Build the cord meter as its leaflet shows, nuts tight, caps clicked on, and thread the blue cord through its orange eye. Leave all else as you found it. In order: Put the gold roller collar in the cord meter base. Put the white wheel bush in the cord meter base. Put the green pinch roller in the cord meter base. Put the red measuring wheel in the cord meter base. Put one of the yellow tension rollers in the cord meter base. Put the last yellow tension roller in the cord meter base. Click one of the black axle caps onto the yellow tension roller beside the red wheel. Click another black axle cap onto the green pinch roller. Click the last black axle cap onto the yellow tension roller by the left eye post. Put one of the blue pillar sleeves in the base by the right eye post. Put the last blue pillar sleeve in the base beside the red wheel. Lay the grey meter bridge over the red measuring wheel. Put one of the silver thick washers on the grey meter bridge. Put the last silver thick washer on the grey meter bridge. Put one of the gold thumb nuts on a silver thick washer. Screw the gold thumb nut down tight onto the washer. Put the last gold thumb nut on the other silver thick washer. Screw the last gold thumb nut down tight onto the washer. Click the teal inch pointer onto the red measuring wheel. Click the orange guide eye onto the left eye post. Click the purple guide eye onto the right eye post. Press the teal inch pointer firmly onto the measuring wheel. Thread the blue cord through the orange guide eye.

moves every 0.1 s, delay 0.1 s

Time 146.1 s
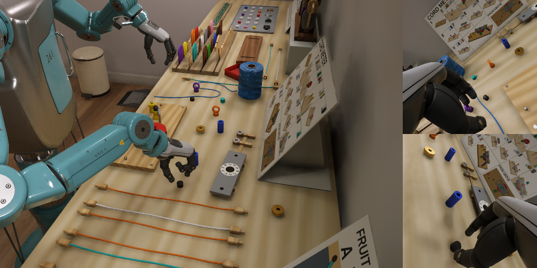C536 R484651411500600500588500547016t515525624i515569626m507543574e416600344 L462620522500600499401500511033t515477624i522430625m504429625e390605570

R500501500
R500503500
R500505500
R500506500
R500507501
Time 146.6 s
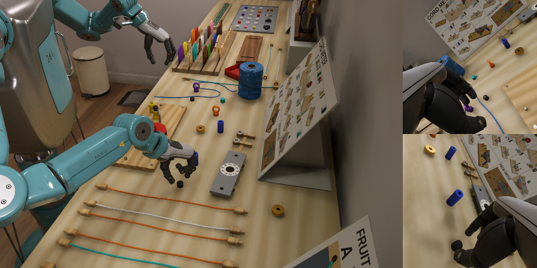C536 R484652411500600500588500547016t515525624i515569626m507543574e415600344 L462620522500600499401500511033t515477624i522430625m504429625e390605570

R500508501
R500508500
R500507500
R500505500
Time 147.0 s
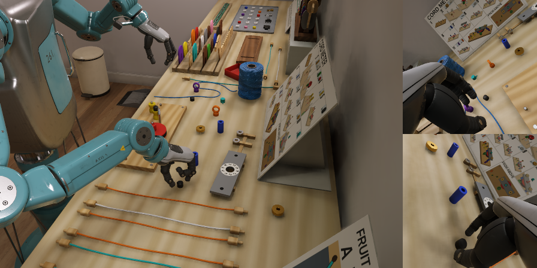C536 R484655411500600500588500547016t515525624i515569626m507543574e415602345 L462620522500600499401500511033t515477624i522430625m504429625e390605570

R500503500
hold
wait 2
Rt500505500i500494500
hold
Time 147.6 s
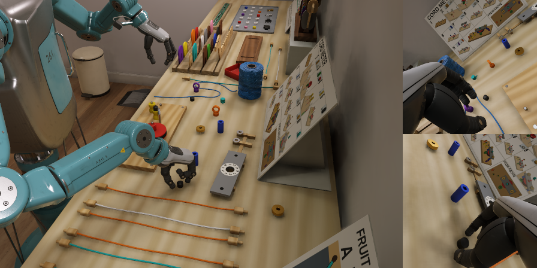C536 R484656411500600500588500547016t515525624i515569626m507543574e415602345 L462620522500600499401500511033t515477624i522430625m504429625e390605570

Ri500494500
Rt500504500i501494500
Ri501494500
Rt500504500i501494500
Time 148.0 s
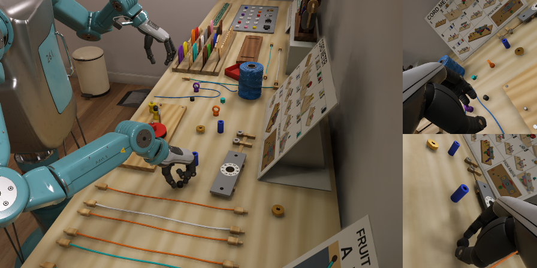C536 R484656411500600500588500547007t515530624i515561626m507543574e415602345 L462620522500600499401500511033t515477624i522430625m504429625e390605570

Rt500503499i500495498
Rt501510497i502489496m500500498
Rt502517494i503484493m500500497
Rt502518494i503484494m500500497
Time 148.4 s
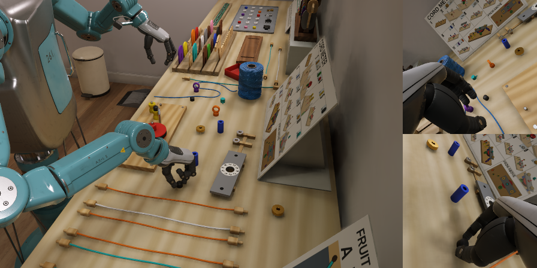C536 R484656411500600500588500547005t515531624i516558625m507543573e415602345 L462620522500600499401500511033t515477624i522430625m504429625e390605570

Rt502519494i503483493m500500497
Rt502518494m500500497
Rm500500497
Rm500500497
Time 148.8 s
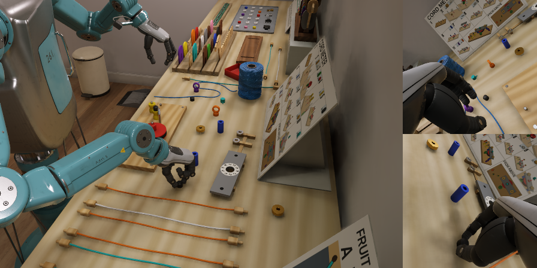C536 R484656411500600500588500547004t515532624i518558625m507544569e415602345 L462620522500600499401500511033t515477624i522430625m504429625e390605570

hold
Rm500500497
hold
hold
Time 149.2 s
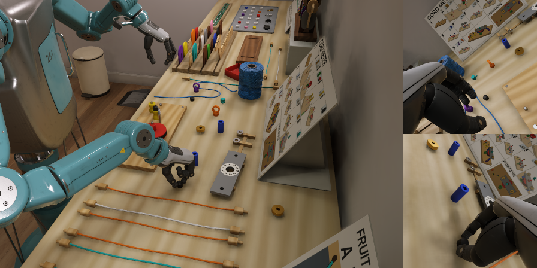C536 R484656411500600500588500547003t515532624i518558625m507544566e415602345 L462620522500600499401500511033t515477624i522430625m504429625e390605570

Rt503518494m500501498
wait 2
R500495500
R500489500
R500482501500499500500t504518494
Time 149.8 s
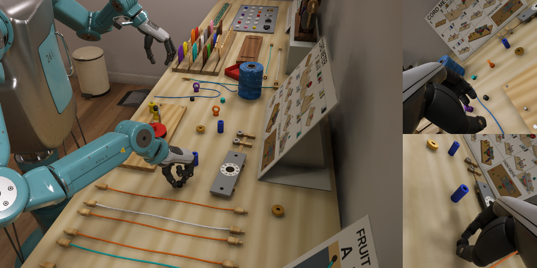C536 R484656411500600500588500547004t515532624i518558625m507545563e415602345 L462620522500600499401500511033t515477624i522430625m504429625e390605570

R499477502
R497476507500497500500
R494479513500494500500
R491483519500491500500
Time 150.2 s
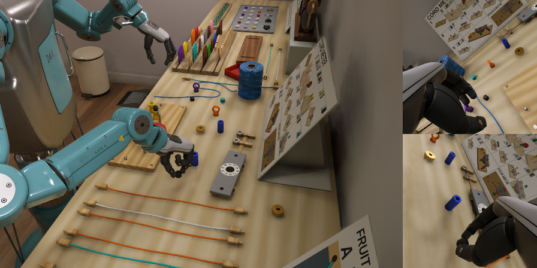C536 R483647413500600500587500549004t516532624i518558625m507545563e417599344 L462620522500600499401500511033t515477624i522430625m504429625e390605570

R489487524500489500500
R488488527500488500500
R487488527500488501500
R487488527500488501500
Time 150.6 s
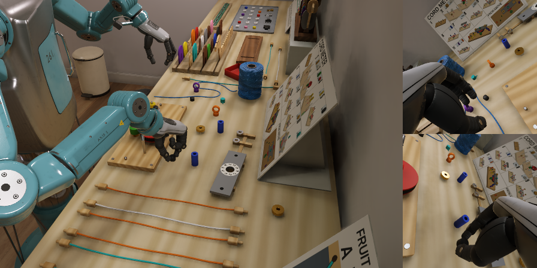C536 R480641420501600500580500560004t516532624i518558625m507545563e421600346 L462620522500600499401500511033t515477624i522430625m504429625e390605570

R487488527500488500500
R487489527500488500500t504518494i501483493
R487489527500488500500
R485491527501490500500
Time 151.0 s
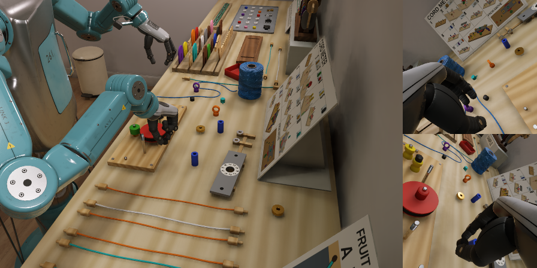C536 R473636433500600499567500574004t516532624i517558625m507545563e426602352 L462620522500600499401500511033t515477624i522430625m504429625e390605570

R483493526501491500500
R481497524500492501500
R479499524500493501500
R478500524500494500500
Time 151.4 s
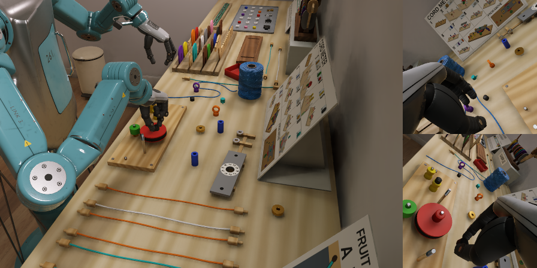C536 R466633444500600500556500583004t518532624i516558625m507545563e430606359 L462620522500600499401500511033t515477624i522430625m504429625e390605570

R478500524500494500500
R478499523500494500500
R478500523500494500500
R479501523500495500500
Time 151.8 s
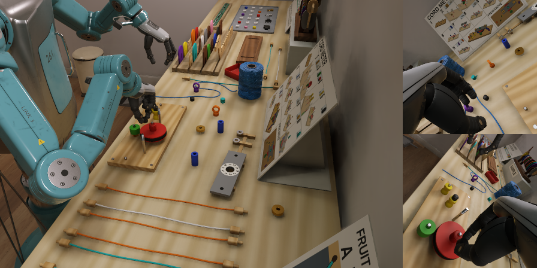C536 R456633454500600500548500588004t518532624i516558625m507545563e432610367 L462620522500600499401500511033t515477624i522430625m504429625e390605570

R480504521500495500500t500518494
R484509514
R489515507
R494514503501499500500
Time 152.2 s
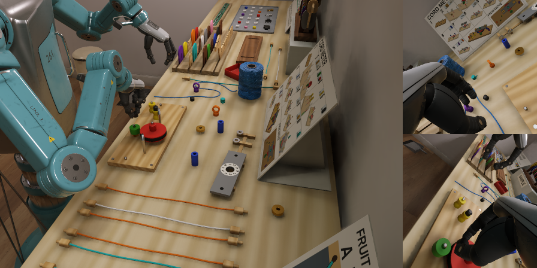C536 R448634463501600499542500591004t518532624i516558625m507545563e431614374 L462620522500600499401500511033t515477624i522430625m504429625e390605570

R496510502
R498506500
hold
hold
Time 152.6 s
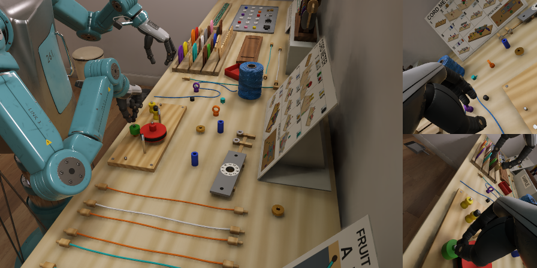C536 R446639464501600500541499591004t517532624i516558625m507545563e428616374 L462620522500600499401500511033t515477624i522430625m504429625e390605570

R500500500
hold
R500502500
R500504501
R500504500
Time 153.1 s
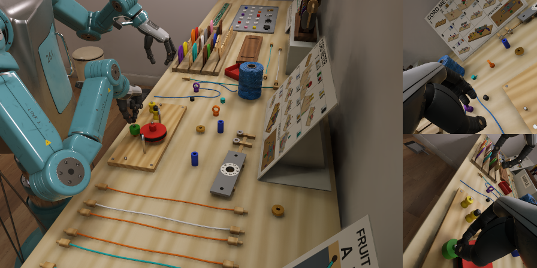C536 R446640463501600500541500591004t517532624i516558625m507545563e428616373 L462620522500600499401500511033t515477624i522430625m504429625e390605570

R500504500
R500504500
R500504500t500518494
R500503500
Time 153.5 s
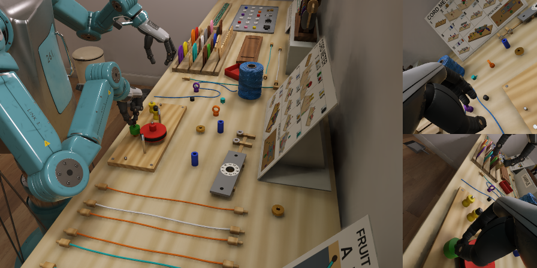C536 R446641464501600500541499591004t517532624i516558625m507545563e427616373 L462620522500600499401500511033t515477624i522430625m504429625e390605570

hold
R500501501
R500501501
R500501500
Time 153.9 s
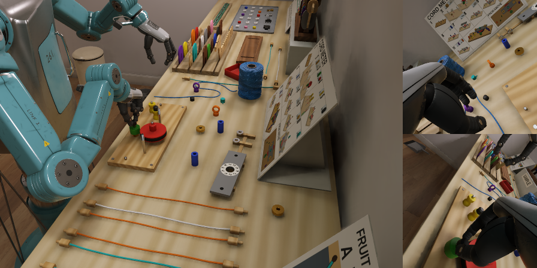C536 R446642464501600500541499591004t516532624i516558625m507545563e427616373 L462620522500600499401500511033t515477624i522430625m504429625e390605570

R500501500
R500501500
R500501500
R500501500
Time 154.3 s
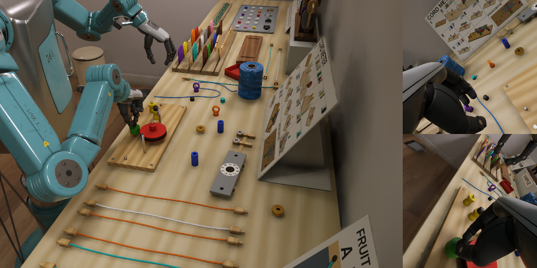C536 R446643464501600500541499591004t516532624i516558625m507545563e427616373 L462620522500600499401500511033t515477624i522430625m504429625e390605570

R500501500
R500501500
R500501500
R500501500
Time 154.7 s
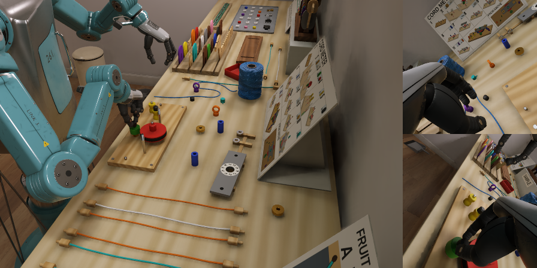C536 R446643464501600500541499591004t516532624i516558625m507545563e427616373 L462620522500600499401500511033t515477624i522430625m504429625e390605570

R500501500
R500501500
R500501500
R500501500
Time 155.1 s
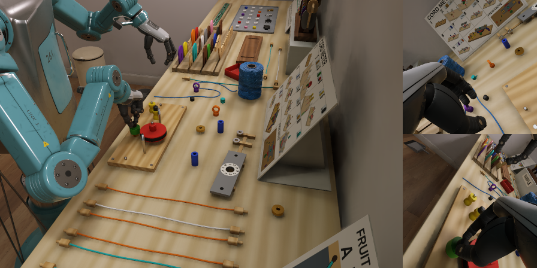C536 R446643464501600500541499591004t516532624i516558625m507545563e426616373 L462620522500600499401500511033t515477624i522430625m504429625e390605570

R500501500
R500502500
hold
R500501500
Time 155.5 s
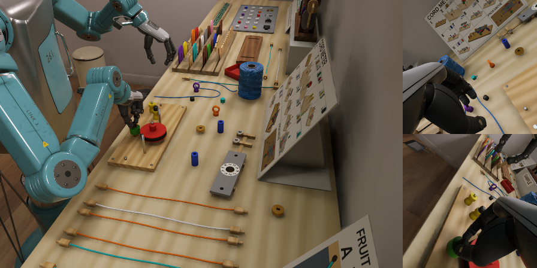C536 R446644464501600500541499591004t516532624i516558625m507545563e426616373 L462620522500600499401500511033t515477624i522430625m504429625e390605570

R500501500t500518494
R500502500
hold
hold
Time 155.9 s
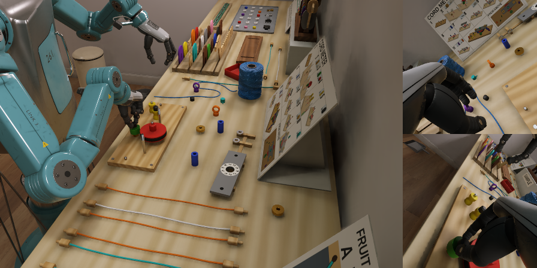C536 R446644464501600500541499591004t516532624i516558625m507545563e426616373 L462620522500600499401500511033t515477624i522430625m504429625e390605570

hold
R500503500t501519493i503482493
R500504500
R500505500
hold
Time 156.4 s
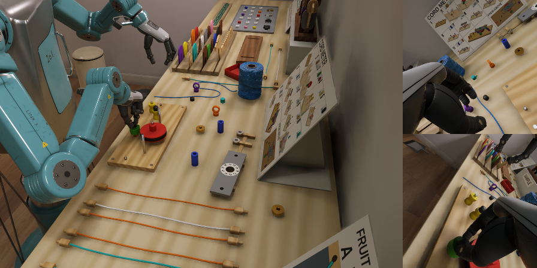C536 R446644464501600501541499591004t515532624i516558625m507545563e426617373 L462620522500600499401500511033t515477624i522430625m504429625e390605570

R500505499
hold
R501505500
hold
hold
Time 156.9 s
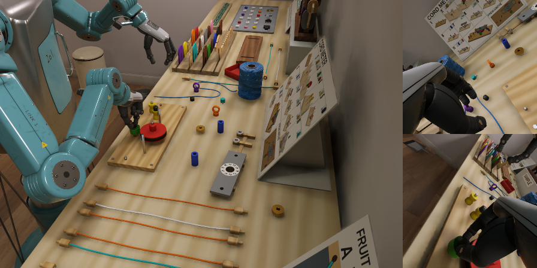C536 R446645464501600501541499591004t515532624i516557625m507545563e426617372 L461620522500600499401501511033t515477624i522430625m504429625e390605570

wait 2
R501502500t501518494i503484494
R501503500t501516495i502486495
Rt501515495
Rt501515496i502487496
R501502499t501514496
Ri502488496
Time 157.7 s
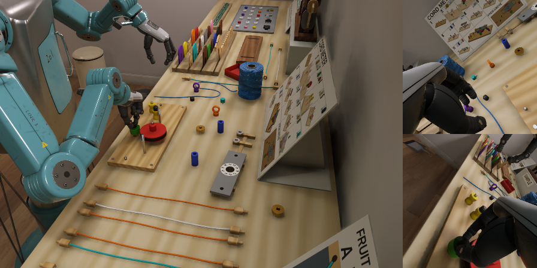C536 R446645464501600501541499591004t515532624i516558625m507545563e426617373 L462620522500600499401500511033t515477624i522430625m504429625e390605570

R500501500
R500501500
R501500500
hold
R500499500
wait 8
Rt500507498i501494498
Rt501500500i500499500
Rt500499500i500501500
Rt500499500i500501500
